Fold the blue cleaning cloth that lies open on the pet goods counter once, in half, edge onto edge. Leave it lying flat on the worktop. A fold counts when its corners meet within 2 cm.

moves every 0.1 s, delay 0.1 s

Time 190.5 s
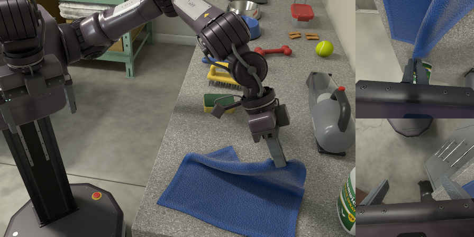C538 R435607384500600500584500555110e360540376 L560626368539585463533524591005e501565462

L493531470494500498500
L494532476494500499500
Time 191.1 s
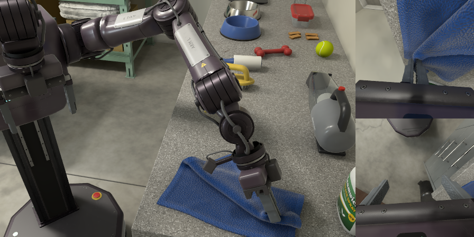C538 R435607384500600500584500555110e360540376 L557648350541579454534533588004e503576452

hold
hold
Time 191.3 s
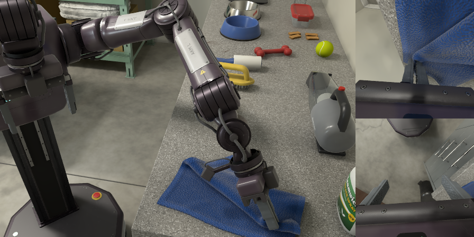C538 R435607384500600500584500555110e360540376 L556649349542578453535534587004e504577452

hold
L500487507501500500500
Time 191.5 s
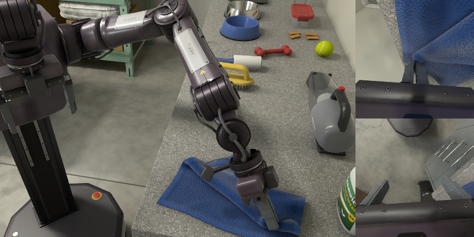C538 R435606384500600500584500555110e360540376 L556649349542578453535534587004e504577452

L502474514502500501500
L503464522503500501500
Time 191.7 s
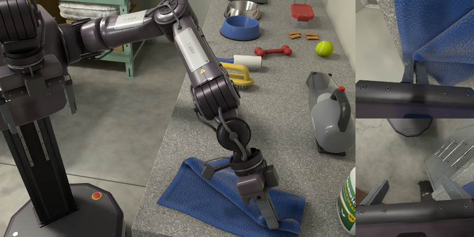C538 R435607384500600500584500555110e360540376 L557647350542578454535533588004e504576453

L504460528505501501500
L505461533505501502500
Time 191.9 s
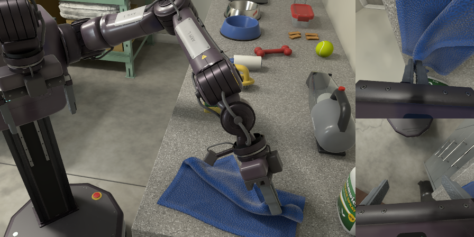C538 R435607384500600500584500555110e360540376 L558640355541579455535532588004e503572456

L506465537505500502500
L506472542505500501500
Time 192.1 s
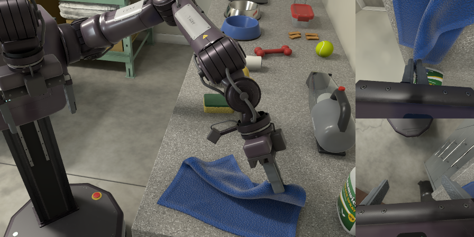C538 R435606384500600500584500555110e360540376 L559631362539582458535529589004e503568461

L505479545505500501500
L505488547505500501500
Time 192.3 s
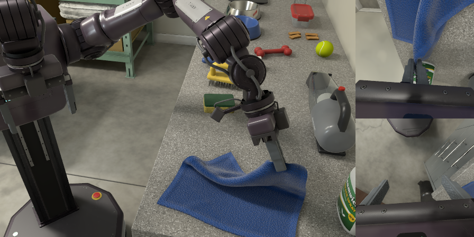C538 R435607384500600500584500555110e360540376 L561624371539583461535526590004e502565467

L504494543505501501500
L501498526
